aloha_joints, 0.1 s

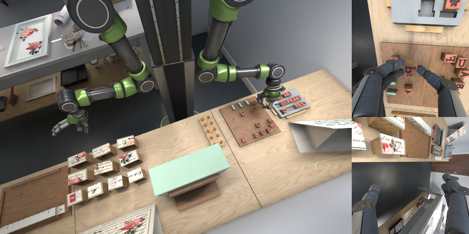R joints 70 -15 125 0 -100 0, 217 -595 1082, 26 -72 -65, 22 -61 76, 126, tips 0 -75 146, 12 74 147, -12 74 147. L joints 82 -17 107 35 -80 104, 176 497 934, -6 -1 -100, 99 15 -6, 23, tips 0 21 145, 12 -20 146, -12 -19 146. Torso joints 828. Base. Camera 611 -22 1799, -46 -2 -89, 15 98 -10
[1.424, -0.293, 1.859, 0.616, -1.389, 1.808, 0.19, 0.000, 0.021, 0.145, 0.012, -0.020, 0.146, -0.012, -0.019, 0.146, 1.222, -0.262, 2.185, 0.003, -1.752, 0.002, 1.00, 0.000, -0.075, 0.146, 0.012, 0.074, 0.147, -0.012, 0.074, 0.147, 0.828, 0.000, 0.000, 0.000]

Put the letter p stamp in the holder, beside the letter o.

[1.431, -0.239, 1.816, 0.628, -1.523, 1.647, 0.07, 0.000, 0.013, 0.142, 0.012, -0.013, 0.144, -0.012, -0.013, 0.144, 1.222, -0.262, 2.185, 0.003, -1.752, 0.002, 1.00, 0.000, -0.075, 0.146, 0.012, 0.074, 0.147, -0.012, 0.074, 0.147, 0.828, 0.000, 0.000, 0.000]
